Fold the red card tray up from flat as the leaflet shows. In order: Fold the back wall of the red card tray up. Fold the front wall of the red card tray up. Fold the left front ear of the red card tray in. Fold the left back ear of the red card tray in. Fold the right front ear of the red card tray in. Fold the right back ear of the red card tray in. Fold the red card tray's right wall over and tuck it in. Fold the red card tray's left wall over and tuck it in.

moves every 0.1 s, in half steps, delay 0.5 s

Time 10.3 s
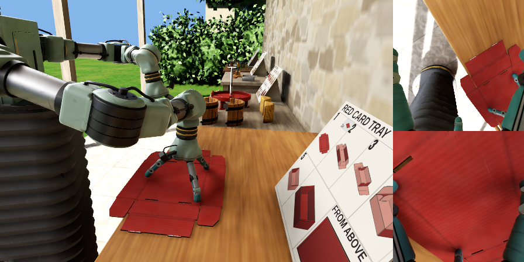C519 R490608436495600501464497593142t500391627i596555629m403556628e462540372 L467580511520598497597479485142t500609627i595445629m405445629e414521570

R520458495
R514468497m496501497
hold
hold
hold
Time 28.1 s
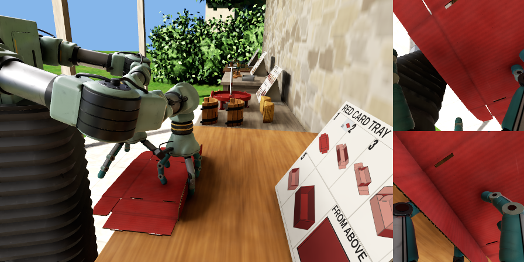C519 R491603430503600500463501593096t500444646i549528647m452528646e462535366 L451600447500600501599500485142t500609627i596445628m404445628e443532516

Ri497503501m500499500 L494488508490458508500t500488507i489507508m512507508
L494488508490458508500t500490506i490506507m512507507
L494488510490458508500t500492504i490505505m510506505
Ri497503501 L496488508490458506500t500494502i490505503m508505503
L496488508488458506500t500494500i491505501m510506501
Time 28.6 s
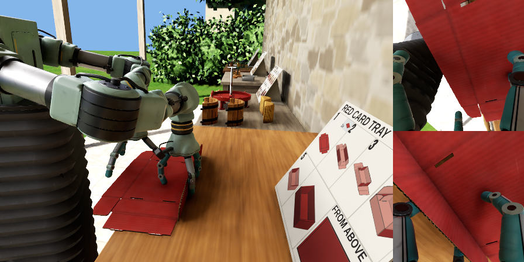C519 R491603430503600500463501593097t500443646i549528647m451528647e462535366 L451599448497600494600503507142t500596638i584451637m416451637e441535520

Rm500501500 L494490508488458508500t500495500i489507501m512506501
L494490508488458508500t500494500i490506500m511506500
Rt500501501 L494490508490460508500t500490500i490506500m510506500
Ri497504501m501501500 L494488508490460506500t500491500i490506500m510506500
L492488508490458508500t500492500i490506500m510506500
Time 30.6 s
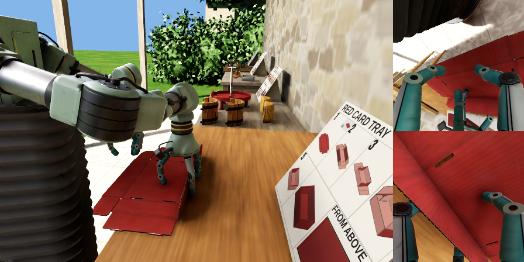C519 R491603430504600500463501593097t500444646i549528646m451528647e462535366 L447590453506591459514540591060t500542646i531482646m469482646e423560540

L488512506492466506500
Rt500500501i496504502 L486526507494474506500
L486538505
Rm500501500 L486542503498494500500
L490530500
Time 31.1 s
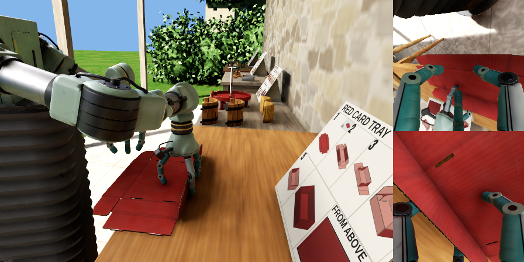C519 R491603430504600500463501593097t500444646i549528646m451528647e462535366 L445588455515588455481548586065t500541647i535480647m465480647e418566542

hold
hold
Rt500500499i496504501
hold
Rm501500500 L500502502
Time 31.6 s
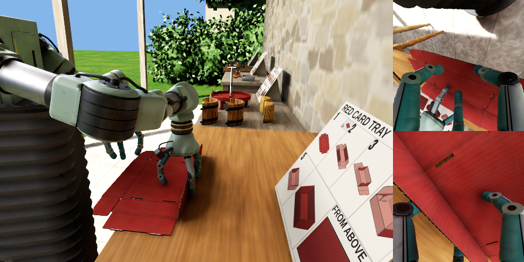C519 R491603430503600500463501593097t500443647i549528647m451528647e462535366 L443594456521586454464550579065t500541647i535480647m465480647e411574542

L502516502
L504534500502502502500
L506542500
Rt500501500 L510538498
Ri495504501 L514528497
L520516497
L518494497
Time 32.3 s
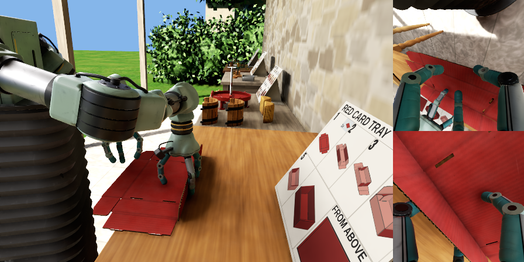C519 R491603430503600500463501593097t500443646i549528647m451528647e462535366 L443597456521586454464551579065t500541647i535480647m465479647e408575543

L514476497
L512464498
L514458497
Rt500500501i496504501 L520454497
L528450497t500495499
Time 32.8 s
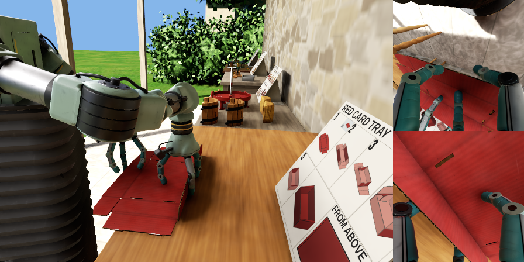C519 R491603430503600500463501593097t500444646i549528647m451528647e462535366 L445605455520587455464549579065t500541647i535480647m465480647e406579541

L536450495t500493499
Ri499503501 L544450492t500490499
Rt500500499i500503501m503503500 L552460488t500488499
Ri501503501m504504500 L560470488t500487498
Ri502503501 L564486487t500488498
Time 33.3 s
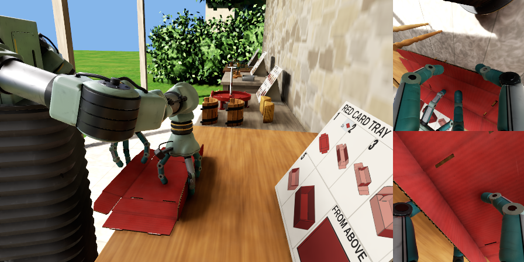C519 R492603430504600500463502593096t500444647i547529646m450527646e462535366 L449599455520587455464549579069t500546647i535480647m465480647e411575540

Ri503503501m505504500 L562498487t500490498
Rm505505500 L558514490t500491499
Ri504503502m505505500 L552524490
Ri504503502m505505500 L536520493
Ri505503502 L514508495t500496500
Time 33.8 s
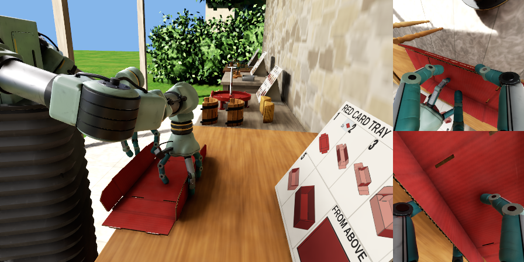C519 R492603430504600500463502593095t500444646i545529646m449526646e462535366 L458590454519587455463549579067t500543647i535480647m465480647e419568537

Rm506505500 L486488501
Ri506502501 L464476503t500497500
Ri507502501 L442478508t500498500
Rm506505500 L432488511t500500501
L430502511t500501500
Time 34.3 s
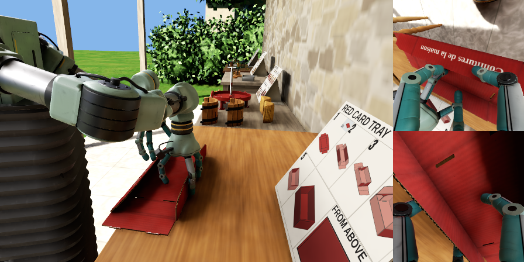C519 R492603430504600500464502593096t500444646i546529646m450527646e462535366 L469593452519587455463548579063t500537646i535480647m465480647e422567532

Ri507501502m505505500 L436504509t500502500
L448490508t500503500
Rm503503500 L462470508t500503500
L476470505t500503500
Ri504500501m502502500
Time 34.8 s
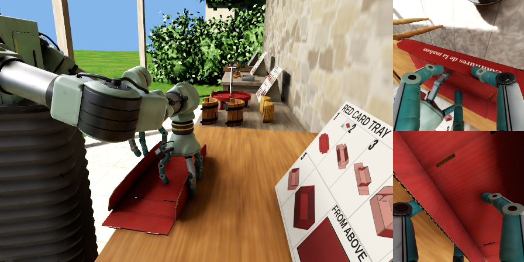C519 R492603430504600500464502593096t500444646i547529646m451528647e462535366 L461590453520587455464549579062t500536646i535480647m465480647e420568536

Ri504499501m501502500
hold
Rm501501500
Ri504498501m501501500
R494514498m500501500
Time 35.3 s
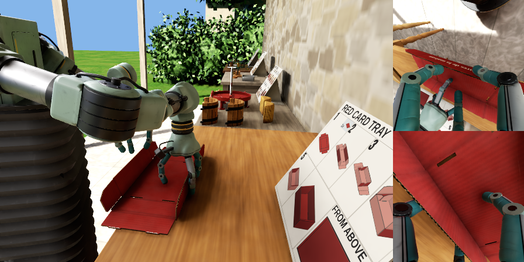C519 R492603430504600500464502593097t500444646i550530647m453530647e462535366 L450587455520587455464550579064t500540647i535480647m465480647e418568540

hold
L500496498
hold
Ri503498500
Rm500501499
hold
Ri503498501m500501499
L502498512506506500500
L511498536516516501500
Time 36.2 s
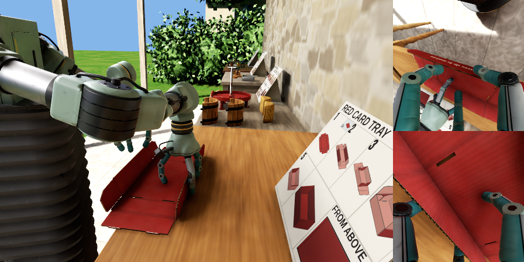C519 R492603430504600500464501593097t500444646i549529647m452529647e462535366 L450586455520587455465550579065t500541647i535480647m465480647e418568539

Ri503497502m500502500 L518496557526524503500
L523496567532528503500
L521496567532530503500
Rm500501501 L521496567532530505500
L521496567532530505500
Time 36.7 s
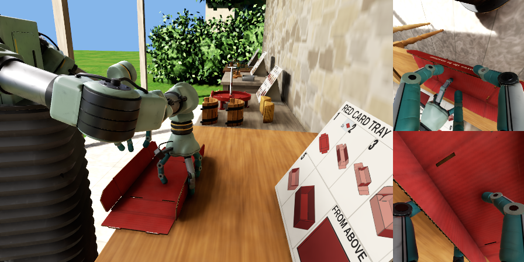C519 R492603430504600500464501593097t500444646i549529646m451528646e462535366 L451586456519588456466548581065t500541647i535480647m465479647e418567540

L523496567534530505500
L523496565532530503500
Rm501501500 L521496565532530503500
Rm502501500 L521498565532530503500
L523502565534530503500
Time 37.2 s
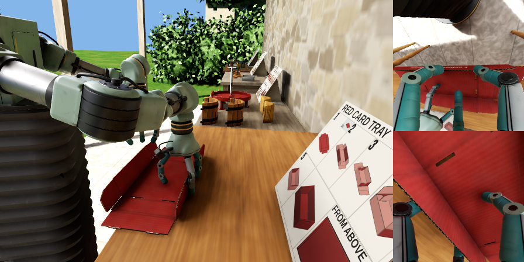C519 R492603431504600500464501593097t500444646i549528646m450529646e462535366 L455586472509597476485526596065t500541647i535480647m465479647e424552547

Rm502500500 L522516553528524503500
L519536531516514501500
L516554509508506502500
Ri503497502 L514562499
Rm502500500 L524546493e507516482
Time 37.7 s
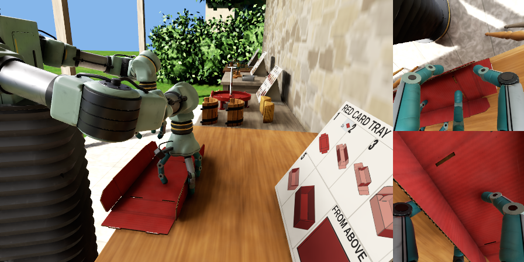C519 R492603431504600500464501593098t500444646i549528646m450529647e462535366 L460586488503600500509500600065t500541647i535480647m465479647e428537550

L540518492500500498500e515494477
L555490484
Ri502498502 L557476474
L548472462
Ri502498501 L540474450
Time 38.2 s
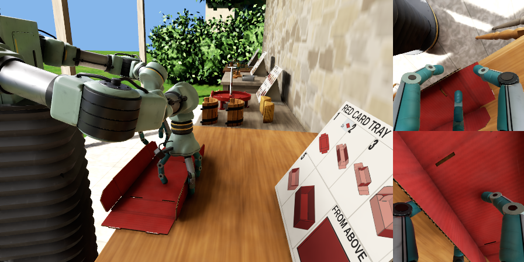C519 R492603431504600500464501593097t500444646i549528647m451529647e462535366 L465596494502599510518490598065t500541647i535480647m465479647e430535549

L526480441
L511486433i498499500
L495492432
L479500435i498498500
L470506443i498498500
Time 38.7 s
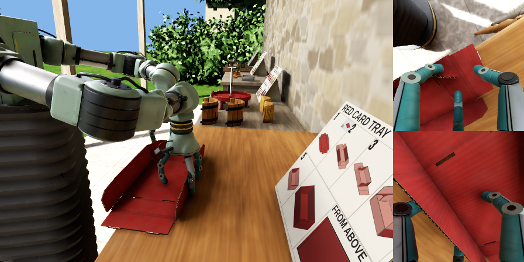C519 R492603431504600500464501593097t500444646i549528647m451528647e462535366 L476594488502599510518490598066t500541646i537480647m465479647e435532541

L464510455i499498500
Rm502500499 L465512469
L463512482
L472510489
Rm502500500 L482504495
